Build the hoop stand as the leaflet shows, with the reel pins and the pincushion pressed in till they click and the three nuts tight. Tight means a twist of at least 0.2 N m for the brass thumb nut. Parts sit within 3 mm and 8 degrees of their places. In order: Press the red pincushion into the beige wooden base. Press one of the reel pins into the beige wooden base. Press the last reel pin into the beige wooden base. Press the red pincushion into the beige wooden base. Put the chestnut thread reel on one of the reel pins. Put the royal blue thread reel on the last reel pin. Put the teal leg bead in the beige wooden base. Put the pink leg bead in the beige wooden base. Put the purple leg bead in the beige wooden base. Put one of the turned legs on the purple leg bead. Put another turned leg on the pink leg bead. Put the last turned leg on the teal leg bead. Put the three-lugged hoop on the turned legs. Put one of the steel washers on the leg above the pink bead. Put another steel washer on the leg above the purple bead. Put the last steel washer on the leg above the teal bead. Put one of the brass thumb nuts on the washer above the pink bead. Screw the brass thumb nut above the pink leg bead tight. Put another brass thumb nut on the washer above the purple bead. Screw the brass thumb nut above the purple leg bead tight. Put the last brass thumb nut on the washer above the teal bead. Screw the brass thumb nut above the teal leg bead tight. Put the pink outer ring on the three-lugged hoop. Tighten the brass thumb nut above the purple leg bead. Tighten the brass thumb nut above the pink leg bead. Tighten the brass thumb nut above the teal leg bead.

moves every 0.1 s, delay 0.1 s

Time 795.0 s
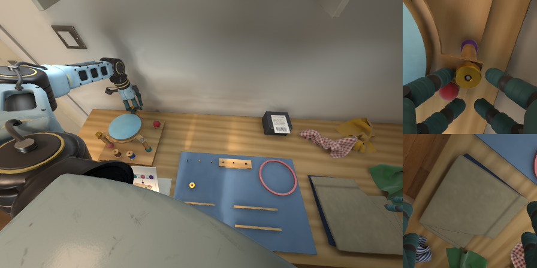C557 R635605250500600500449500586112t519434631i519566631m481566631r481434631e614546175 L419641384508600501492500600034t519525631i519474631m481484631r481516631e403554314 E529557

Li500502500
hold
hold
L499499499500491500500
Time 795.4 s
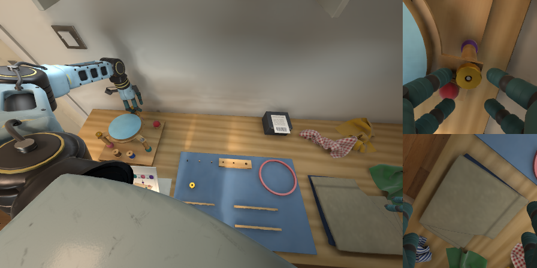C557 R635605250500600500449500586112t519434631i519566631m481566631r481434631e614546175 L419641384508600501492500600033t519524631i519475631m481476631r481524631e403554314 E529557

L499499500500481500500
L498500502500469500500
L497500504500461500500
L496500505501456500500
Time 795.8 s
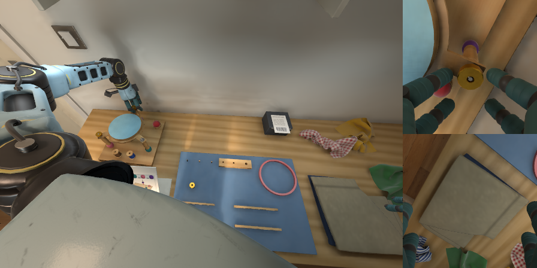C557 R635605250500600500449500586112t519434631i519566631m481566631r481434631e614546175 L418641385507600503466500594033t519524631i519475631m481476631r481524631e403554314 E529557

L495499504501455500500e501497502
L495499503500454500500
L495499503500454500500
L494500502500454500500
